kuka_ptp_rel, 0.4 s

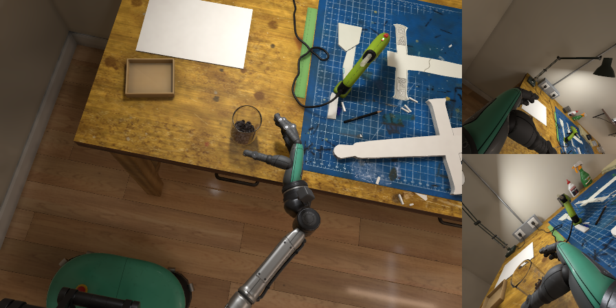R joints 18 20 26 62 91 -55 -5, 582 -392 83, 48 85 -20, 87 -49 1, 96, tips 15 -12 123, 21 106 124, 4 106 125, -13 107 122, -28 104 102. L joints 14 41 -7 129 49 -47 98, 498 118 337, 34 -93 -12, -92 -35 18, 96, tips 15 12 123, 21 -106 124, 4 -106 125, -13 -107 122, -28 -104 102. Torso joints 380. Camera 283 -316 848, 30 -1 -95, 18 -98 7

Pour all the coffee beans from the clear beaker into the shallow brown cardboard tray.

R: PTP_REL {A1 3.26, A2 -3.33, A3 -2.33, A4 -3.60, A5 -1.33, A6 3.16, A7 -2.73}
